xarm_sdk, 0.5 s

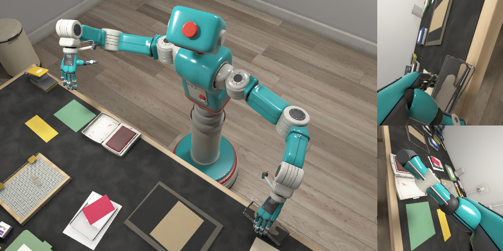R 383 -294 136, 0 1 -100, 87 50 0, 58, tips 80 1 21, 14 69 82, 2 70 83, -8 71 80, -19 69 67. L 386 443 14, 6 25 -97, -97 24 0, 63, tips 10 8 81, 14 -69 82, 3 -70 83, -8 -70 81, -18 -69 67. Camera 748 438 872, -47 -35 -81, -59 81 0
right.set_servo_cartesian([383.1, -294.3, 136.1, 179.7, -0.4, 120.0])
right.set_gripper_position(782)
right.move_thumb(80.4, 1.1, 20.9)
right.move_index(13.9, 68.5, 82.4)
right.move_middle(2.4, 70.1, 82.6)
right.move_ring(-7.9, 70.7, 80.3)
right.move_little(-19.2, 68.5, 67.3)
left.set_servo_cartesian([386.5, 443.2, 13.9, -179.9, 14.7, -103.6])
left.set_gripper_position(850)
left.move_thumb(10.3, 7.7, 80.9)
left.move_index(14.2, -69.4, 82.0)
left.move_middle(2.6, -70.2, 82.8)
left.move_ring(-7.8, -69.7, 80.6)
left.move_little(-18.1, -68.5, 67.5)

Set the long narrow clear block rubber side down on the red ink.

right.set_servo_cartesian([383.2, -294.5, 136.0, 179.7, -0.5, 120.0])
right.set_gripper_position(783)
right.move_thumb(81.0, 0.2, 21.0)
right.move_index(13.9, 69.9, 82.5)
right.move_middle(2.7, 70.9, 82.6)
right.move_ring(-8.3, 70.2, 80.3)
right.move_little(-18.6, 68.6, 67.6)
left.set_servo_cartesian([388.5, 441.8, 13.9, -179.9, 14.7, -103.6])
left.move_thumb(10.5, 7.6, 81.1)
left.move_middle(2.9, -70.0, 82.1)
left.move_ring(-7.8, -69.8, 80.6)
left.move_little(-18.1, -68.6, 67.6)
